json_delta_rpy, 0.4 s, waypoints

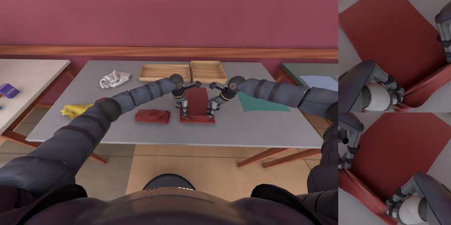R 493 -237 36, -58 20 -79, 81 14 -57, 0, tips 14 38 125, 24 49 125, 6 51 125, -10 43 56, -22 42 51. L 508 -96 30, -60 -15 -79, -80 21 57, 0, tips 15 -39 126, 24 -49 125, 7 -50 126, -10 -42 59, -21 -41 54. Base. Head 0 54. Camera 123 0 583, 58 0 -81, 0 -100 0

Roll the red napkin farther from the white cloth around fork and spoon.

{"right": {"position": {"x": 1.5, "y": -0.2, "z": 1.5}, "grip": 0.09, "thumb": {"thumb_x": 1.0, "thumb_y": -5.9, "thumb_z": -1.6}, "index": {"index_x": 0.5, "index_y": 13.1, "index_z": 0.6}, "middle": {"middle_x": 1.0, "middle_y": 12.7, "middle_z": -0.5}, "ring": {"ring_x": 0.0, "ring_y": -1.0, "ring_z": 5.6}, "little": {"little_x": 0.5, "little_y": -1.0, "little_z": 4.6}}, "left": {"position": {"x": 1.2, "y": 0.6, "z": 0.9}, "rotation": {"roll": 0.0, "pitch": -0.1, "yaw": 0.0}, "grip": 0.13, "thumb": {"thumb_x": -0.4, "thumb_y": 9.0, "thumb_z": -0.9}, "index": {"index_x": 0.2, "index_y": -13.8, "index_z": 1.9}, "middle": {"middle_x": -0.1, "middle_y": -14.2, "middle_z": 0.1}, "ring": {"ring_x": 0.0, "ring_y": 0.0, "ring_z": 1.5}, "little": {"little_x": 0.6, "little_y": 1.0, "little_z": 3.1}}}
